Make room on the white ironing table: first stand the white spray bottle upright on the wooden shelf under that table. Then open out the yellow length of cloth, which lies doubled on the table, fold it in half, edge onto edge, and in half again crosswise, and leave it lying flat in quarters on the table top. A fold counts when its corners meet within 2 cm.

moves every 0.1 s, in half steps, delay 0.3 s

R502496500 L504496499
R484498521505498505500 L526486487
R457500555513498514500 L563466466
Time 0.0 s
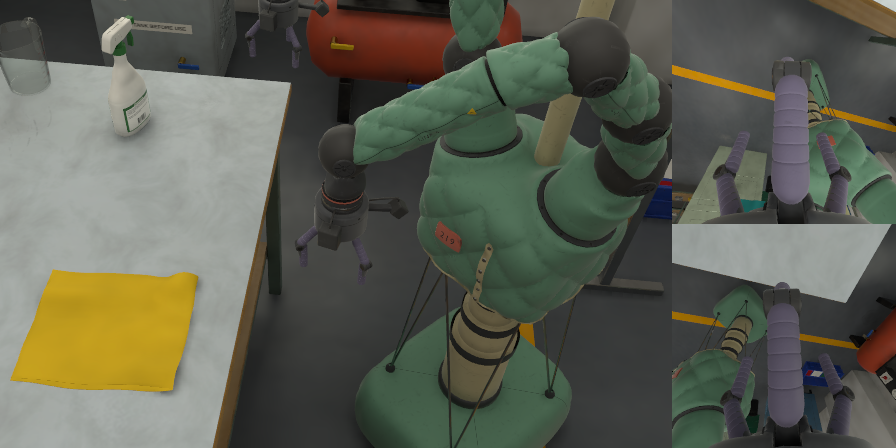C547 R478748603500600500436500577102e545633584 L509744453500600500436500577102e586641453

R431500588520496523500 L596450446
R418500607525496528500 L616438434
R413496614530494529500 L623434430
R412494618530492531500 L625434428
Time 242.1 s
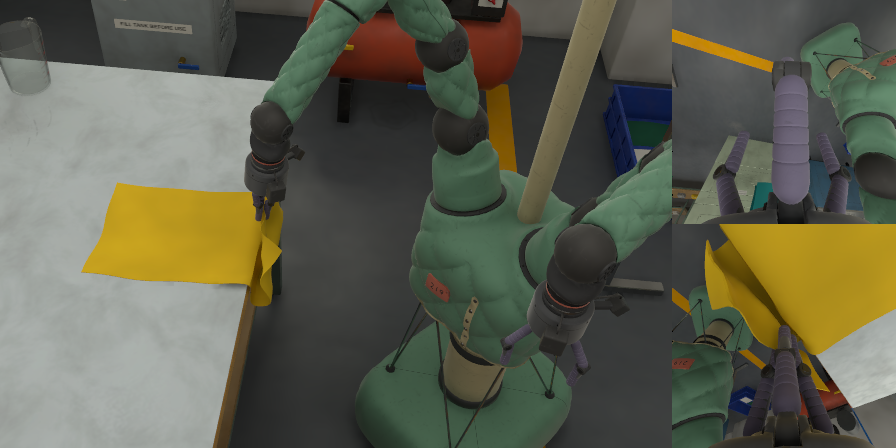C547 R468783516494600501401494510005e528676564 L586746409500600500436500577102e654668462

R383492503498500476500
R383496503496500480500
R383502507497500484500
R384508509498500490500
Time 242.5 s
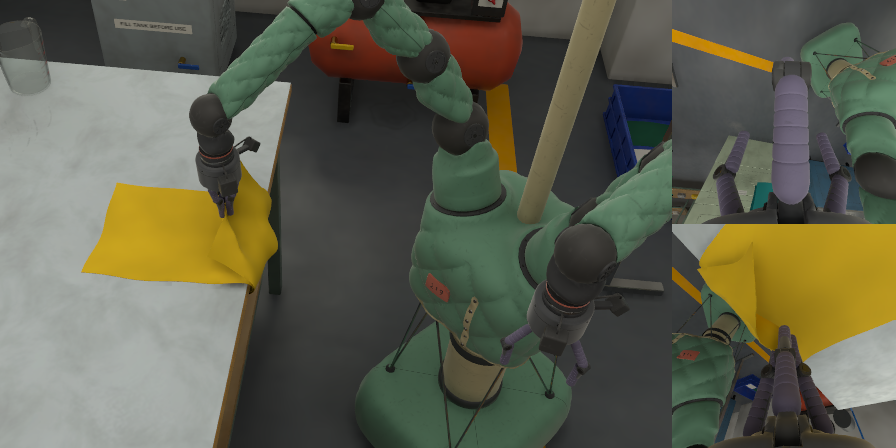C547 R447781516509600500401509510005e514685558 L586746409500600500436500577102e654668462

R384514511499500494500
R382516512499500496500
R384520513
R391526514501500506500
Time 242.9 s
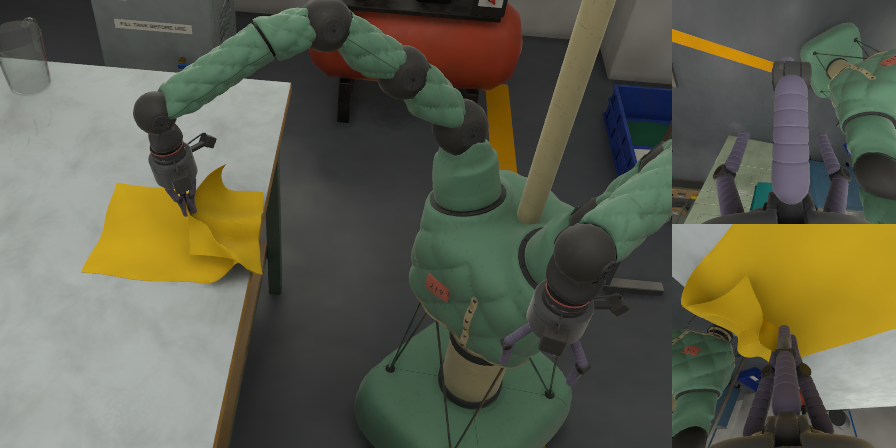C547 R431783517515599498402516510005e499699552 L586746409500600500436500577102e654668462

R397532513503500514500
R403538512503500526500
R406542511504500534500
R410546510505500540500
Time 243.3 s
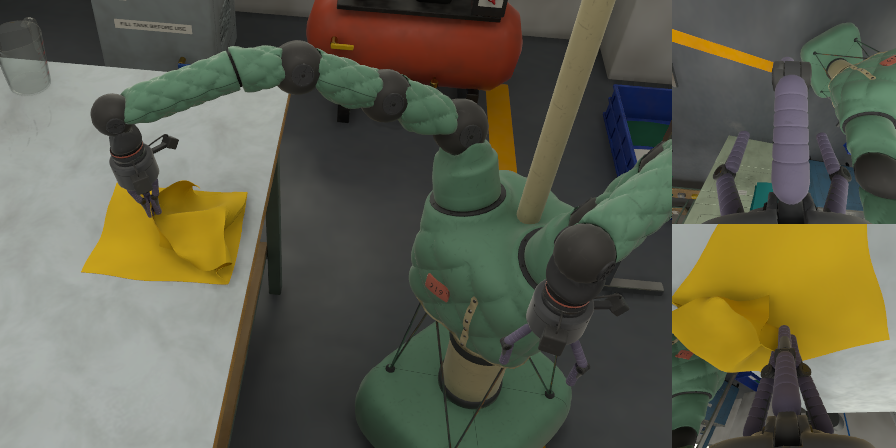C547 R411787519514599499401514510005e488720545 L586746409500600500436500577102e654668462

R414544508506500542500
R436532506504500534500
hold
hold
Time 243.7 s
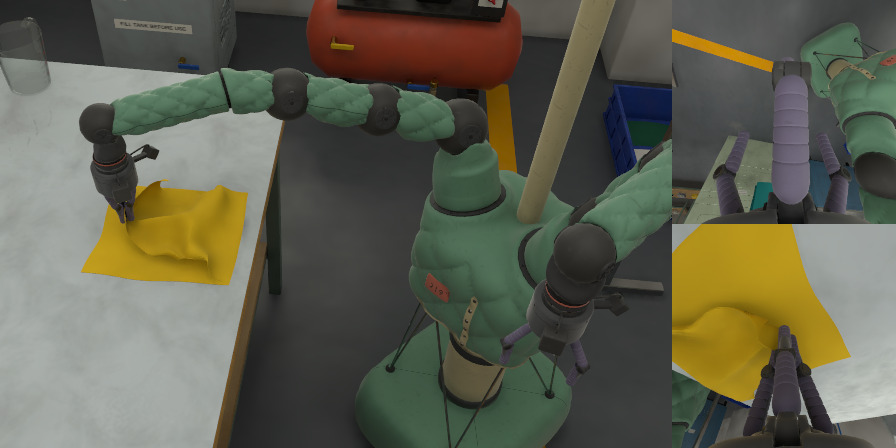C547 R397795520495600501401495510005e485729543 L586746409500600500436500577102e654668462

hold
hold
hold
hold
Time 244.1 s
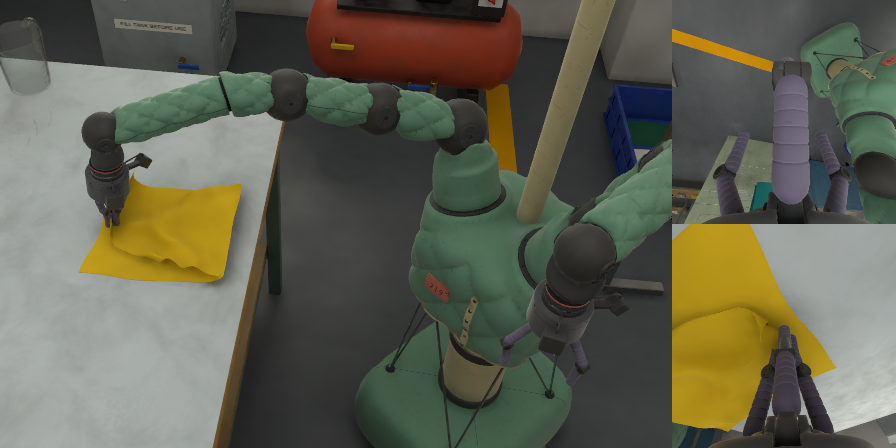C547 R394797521488599502401488510005e485728543 L586746409500600500436500577102e654668462

hold
hold
hold
hold
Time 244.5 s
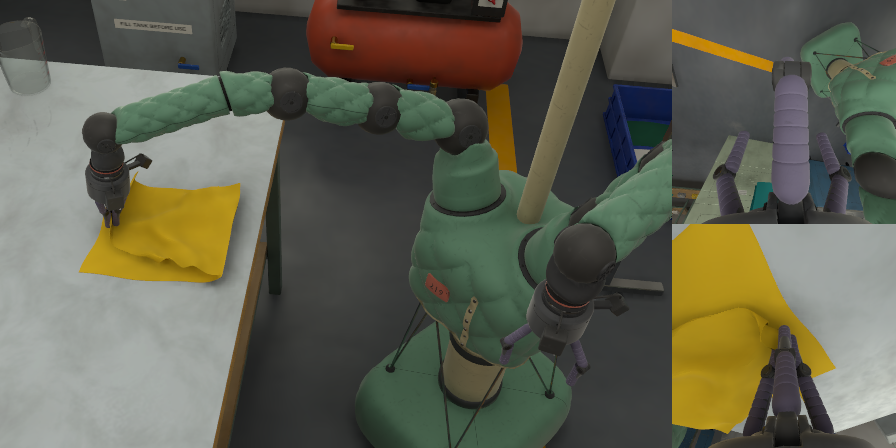C547 R394797520488599502401488510005e485728543 L586746409500600500436500577102e654668462

hold
hold
hold
hold
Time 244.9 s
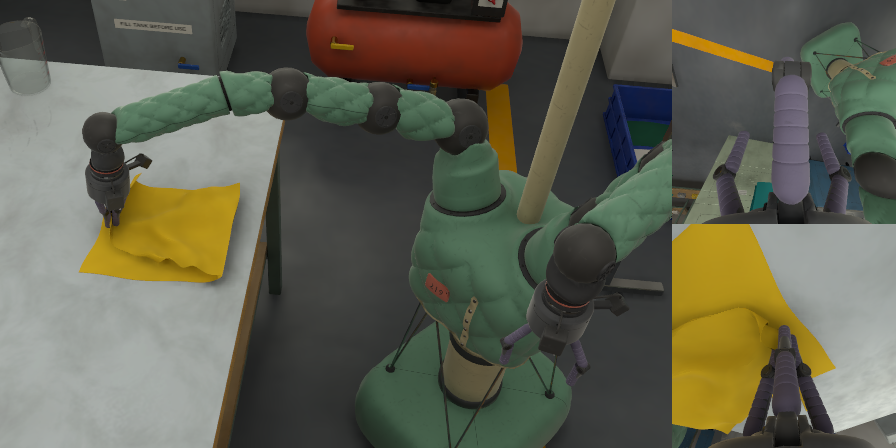C547 R394797520488599502401488510005e485728543 L586746409500600500436500577102e654668462

R504496499500500500531
hold
hold
hold
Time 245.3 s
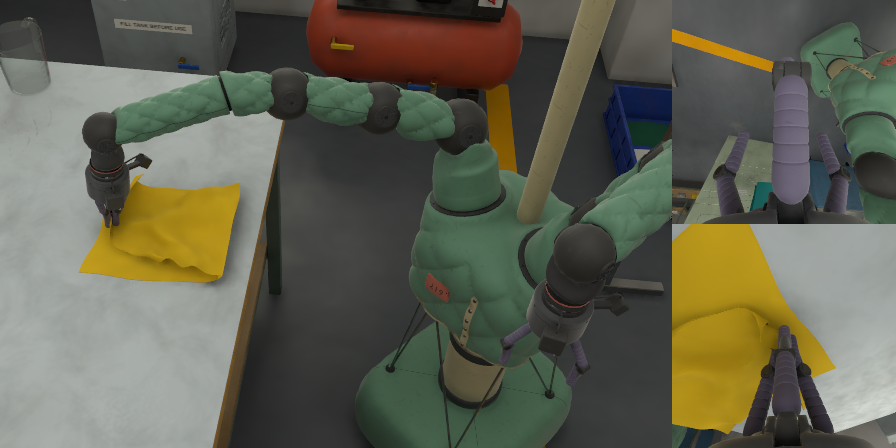C547 R394797520488599502401488510005e485728543 L586746409500600500436500577102e654668462

hold
R502496502
hold
hold
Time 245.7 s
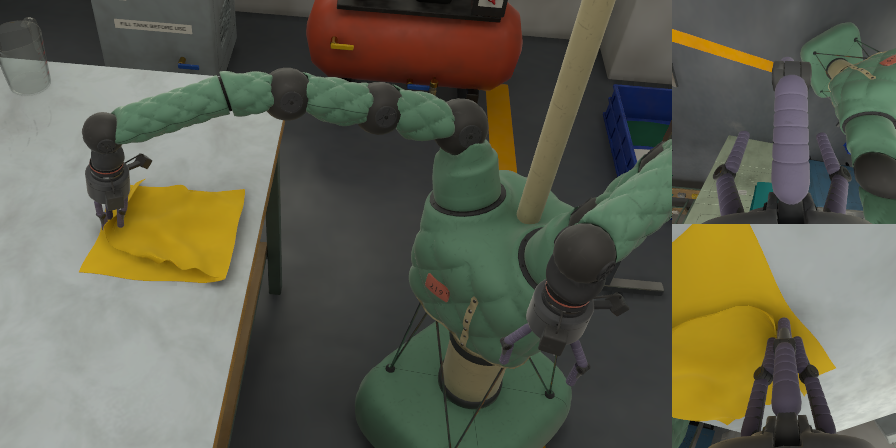C547 R394797520488599502401488510036e485728543 L586746409500600500436500577102e654668462

hold
hold
hold
hold
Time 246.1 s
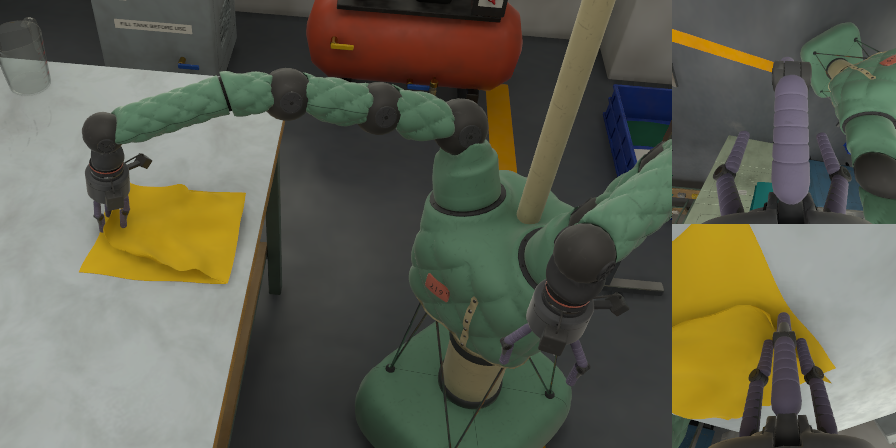C547 R394797520488599502401488510036e485728543 L586746409500600500436500577102e654668462

R498490500
R490476502
R482464501
R488444502500500500531e487586462
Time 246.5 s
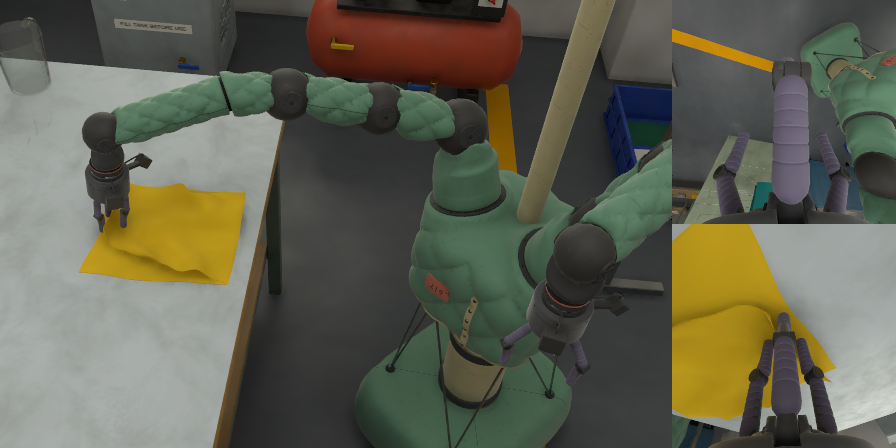C547 R393796521488599502401488510036e485728543 L586746409500600500436500577102e654668462

R502418500
R518408499500506500538e509472496
R532420498498518500500e522408518
R544446498498530498538
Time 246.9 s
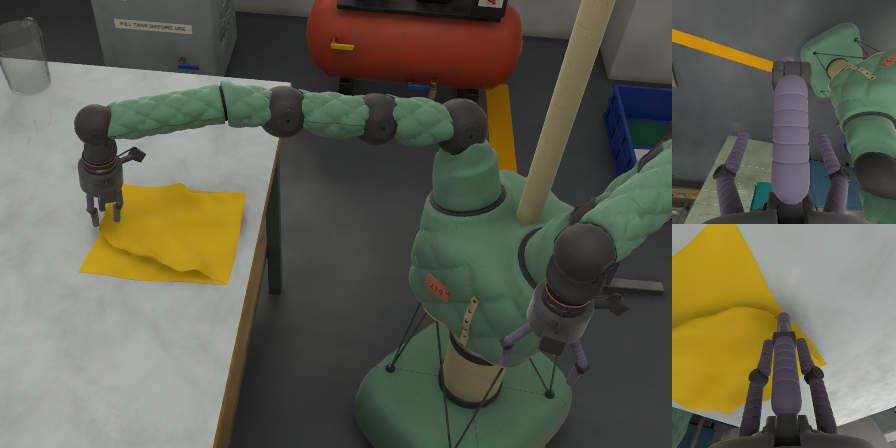C547 R391788521488599501401488510036e483738539 L586746409500600500436500577102e654668462

R555472498498540498500
R560488495498546498509
R562494495498550498500
R564498494496552499500
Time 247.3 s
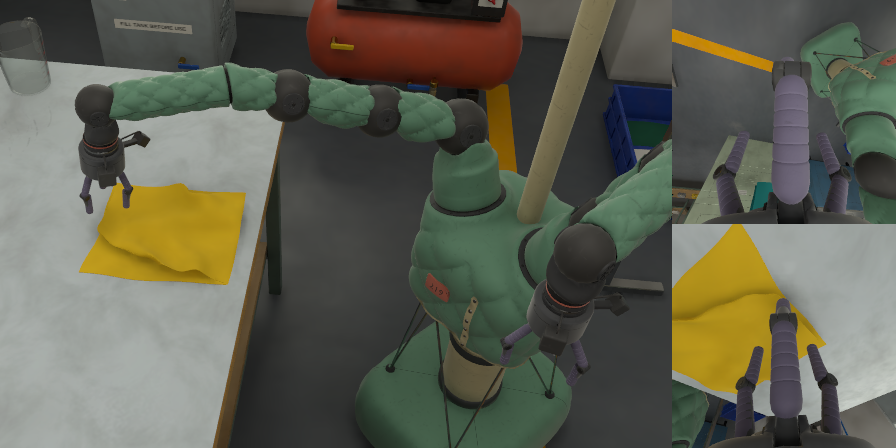C547 R396780520489599502403489522076e487722542 L586746409500600500436500577102e654668462

R562498495496552499500
R562498497496552499504
R562498495496552499500
R562498495497552496500
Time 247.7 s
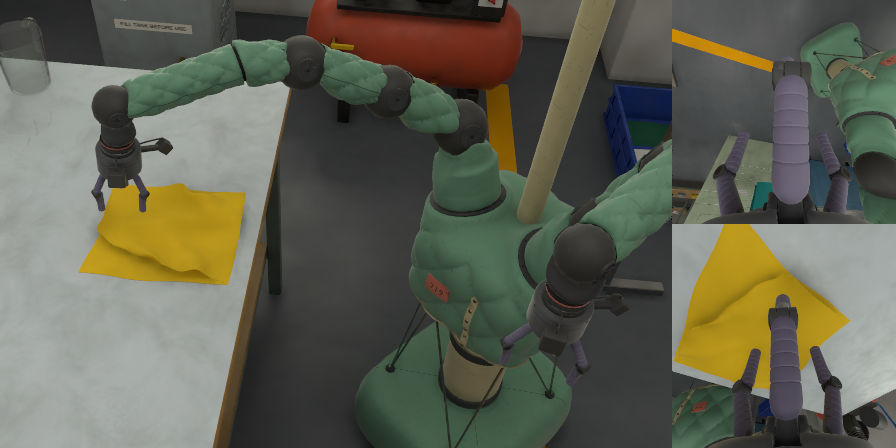C547 R405780519490599503413489548078e493709547 L586746409500600500436500577102e654668462

R562498495497552496500
R562498495497552496504
R560498495496550499500
R560498495496550499500
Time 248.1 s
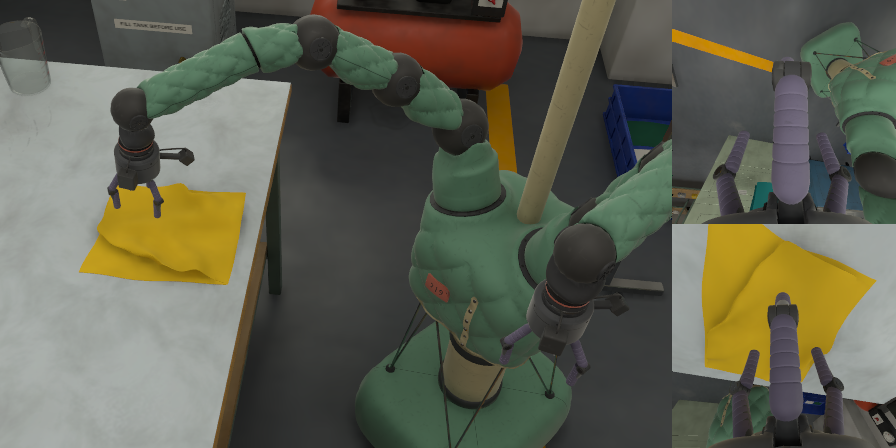C547 R416780518492600504432492573084e498701550 L586746409500600500436500577102e654668462

R562498495496552499500
R562498495498552498504
R562498495498552498500
R560498495498552498500
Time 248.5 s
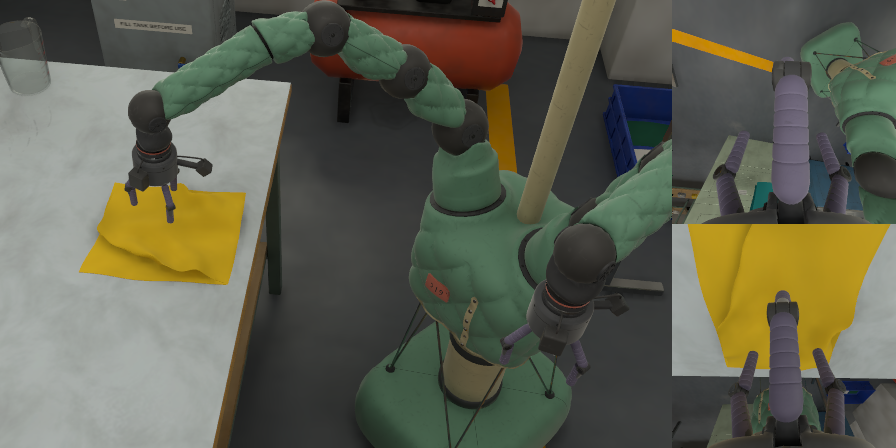C547 R425780518494600504455493589088e503695552 L586746409500600500436500577102e654668462

R560500495495552497500
R560500495495552497504
R562500493495552497500
R560498493496552499500
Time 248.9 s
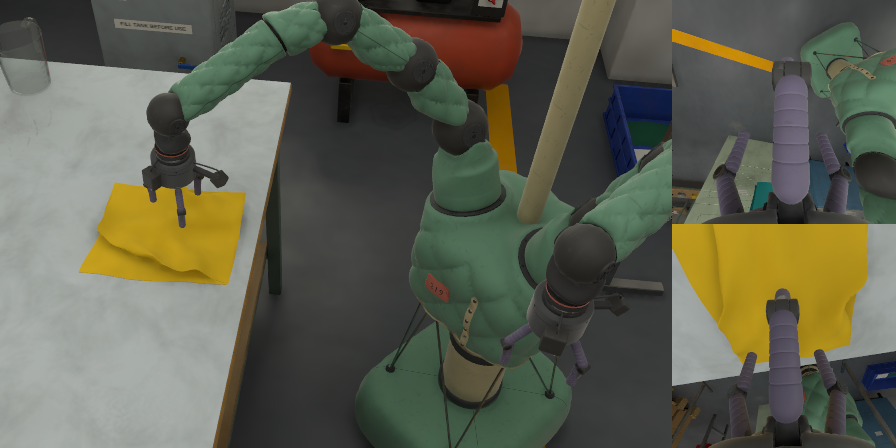C547 R433780517495600504478495597090e508691554 L586746409500600500436500577102e654668462

R562498493498552498500
R560498495498552498504
R560498495498550498500e534488510
R560500495496550499500e532490510
